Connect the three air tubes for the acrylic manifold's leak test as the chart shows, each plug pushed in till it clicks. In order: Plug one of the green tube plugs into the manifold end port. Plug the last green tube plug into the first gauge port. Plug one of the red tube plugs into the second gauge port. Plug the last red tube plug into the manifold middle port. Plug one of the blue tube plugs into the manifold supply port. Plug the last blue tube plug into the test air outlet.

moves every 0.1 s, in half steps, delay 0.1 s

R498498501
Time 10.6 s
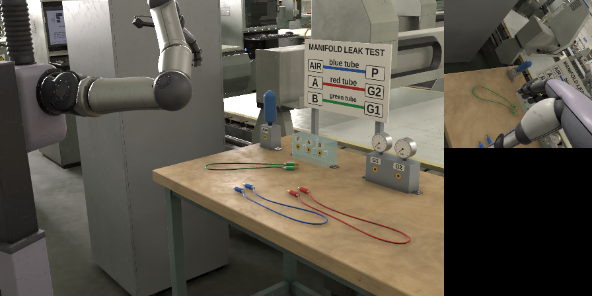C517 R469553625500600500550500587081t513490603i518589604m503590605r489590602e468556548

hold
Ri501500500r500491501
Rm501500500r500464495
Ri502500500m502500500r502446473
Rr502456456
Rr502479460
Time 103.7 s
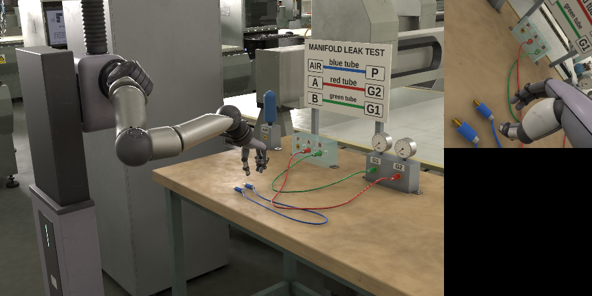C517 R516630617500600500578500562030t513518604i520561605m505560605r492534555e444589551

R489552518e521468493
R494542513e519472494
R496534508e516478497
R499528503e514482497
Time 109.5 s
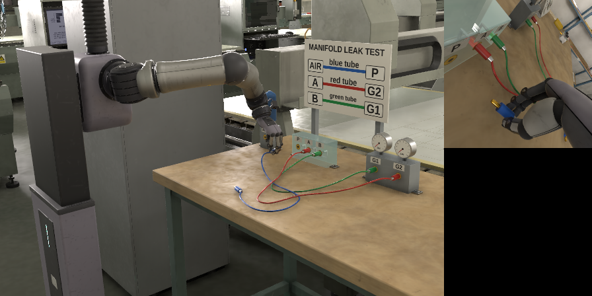C517 R537631671497600507553508416008t512526604i520546605m506545605r492536547e503556621

Re499502504
hold
hold
hold
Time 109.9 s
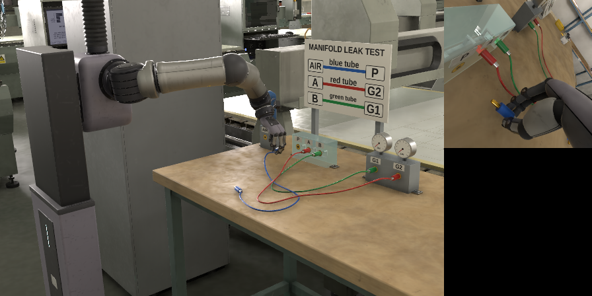C517 R539632672497600507554508416008t512526604i520546605m506545605r492536547e503557623

hold
hold
R497498499
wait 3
R517500511497504503500
R536502524496510506500
R550504534496510506500
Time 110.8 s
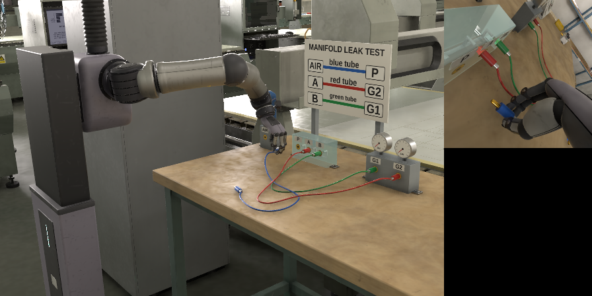C517 R540632672496600507553508415008t512526604i520546605m506545605r492536547e503557624

R550504536497508503500
R542502530t505518494i498491497
R531500521
R519498512
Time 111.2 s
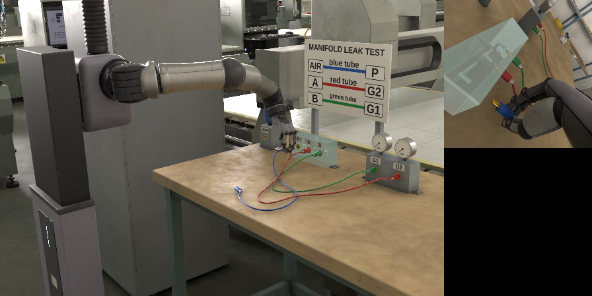C517 R548633678494600505548507413008t513526604i521546605m506545605r492536547e501561635

hold
hold
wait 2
R496496506
R496494512
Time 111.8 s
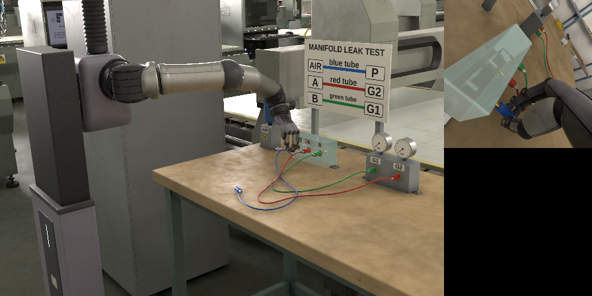C517 R550633679494600505549507413008t514526604i521546606m506545605r492536547e500563638

R494494513
Rt502518494i497490496
hold
hold
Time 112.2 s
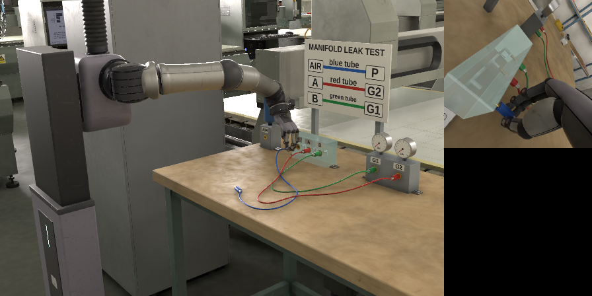C517 R550632680494600505549507413008t514526604i521546606m506545605r492536547e499563639

hold
R502496499
R504496499
hold
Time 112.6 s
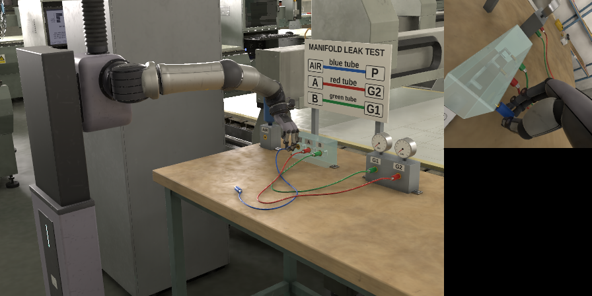C517 R550632680494600505549507413008t513526604i521546606m506545605r492536547e499563639

hold
hold
R501498502
hold
R504498505
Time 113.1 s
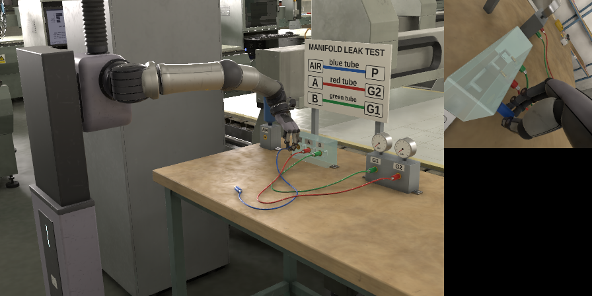C517 R551632680494600505549507413008t513526604i521546606m506545605r492536547e499563640

R504498507501498497500
R505498509
R505498509
R504498507501498497500
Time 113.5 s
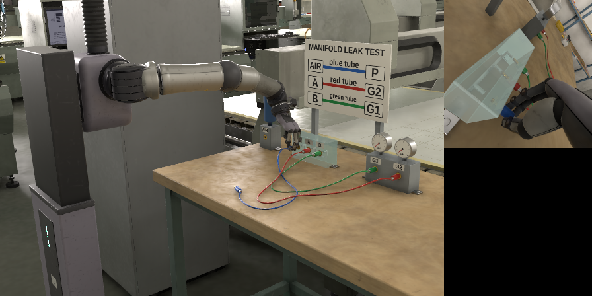C517 R552632681495600505549507413008t513526604i521546606m506545605r492536547e499564641

hold
hold
hold
hold
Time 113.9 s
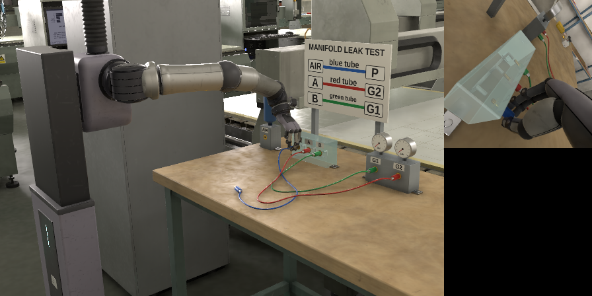C517 R552632681495600506550507414008t513526604i521546606m506545605r492536547e498564642

hold
R501496504t505526489i496486494m498489494
R503496508t505530486i495484492m498487492
R506496511t506532485i495482492m498485492
R506496513t504532485i494483492
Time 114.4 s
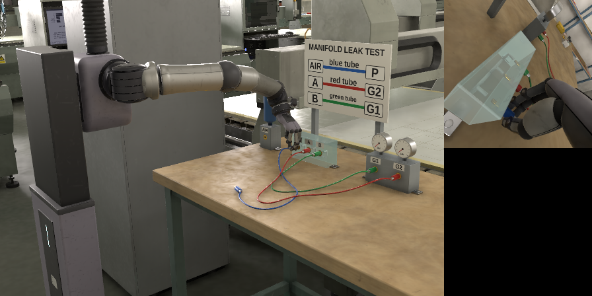C517 R553632682495600506550507414007t512526604i522546606m505545605r492536547e498564642

R510498516
R512498517
R513498519
R512496521
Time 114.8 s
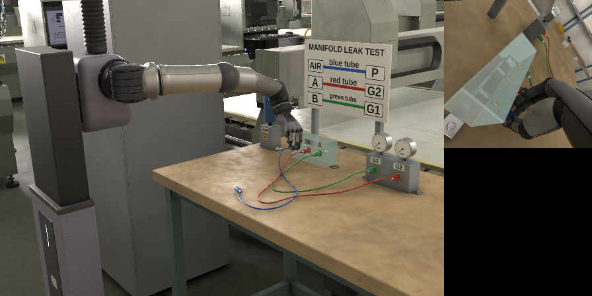C517 R554632682495600505549507413006t511527604i522546606m505545605r492536547e497566645

R508494518
hold
R506492517
R505492515
